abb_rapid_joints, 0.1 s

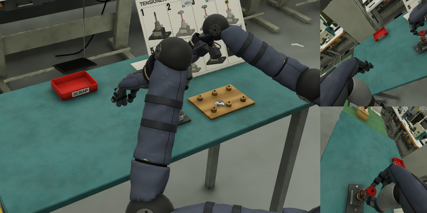R joints 83 3 -44 47 64 -81 -20, 700 0 112, 0 0 -100, 59 80 0, 11, tips 16 29 124, 15 64 125, 7 45 63, -10 42 56, -22 42 51. L joints 81 37 -34 100 55 -115 37, 562 241 228, 0 0 -100, -100 0 0, 96, tips 15 12 123, 21 -106 124, 4 -106 125, -13 -107 122, -28 -104 102. Torso joints 549. Base. Camera -95 804 852, 60 -56 -58, -67 -74 3
T_ROB_R: MoveAbsJ [83.0,3.1,-43.9,47.0,63.8,-81.1,-19.9], vmax, fine, tool0;
T_ROB_R: g_MoveTo 10.7;
T_ROB_R: Set_thumb [16.2,28.9,124.4];
T_ROB_R: Set_index [15.0,64.3,125.2];
T_ROB_R: Set_middle [6.9,44.8,62.8];
T_ROB_R: Set_ring [-9.9,42.5,55.9];
T_ROB_R: Set_little [-21.8,41.7,51.1];
T_ROB_L: MoveAbsJ [80.9,36.7,-34.0,99.6,55.4,-115.2,36.8], vmax, fine, tool0;
T_ROB_L: g_MoveTo 96.0;
T_ROB_L: Set_thumb [15.0,12.0,123.1];
T_ROB_L: Set_index [21.1,-105.7,124.2];
T_ROB_L: Set_middle [4.0,-106.2,125.3];
T_ROB_L: Set_ring [-12.6,-106.9,121.5];
T_ROB_L: Set_little [-28.2,-104.4,102.2];
Set_torso [548.9];
Set_base [0.0,0.0,0.0];

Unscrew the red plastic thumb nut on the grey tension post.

T_ROB_R: MoveAbsJ [83.1,3.1,-44.0,47.0,63.8,-81.1,-19.8], vmax, fine, tool0;
T_ROB_R: g_MoveTo 0.0;
T_ROB_R: Set_thumb [15.2,43.8,120.4];
T_ROB_R: Set_index [17.1,51.8,121.1];
T_ROB_R: Set_middle [6.9,44.4,62.8];
T_ROB_R: Set_ring [-10.0,42.7,55.6];
T_ROB_R: Set_little [-21.1,40.8,51.9];
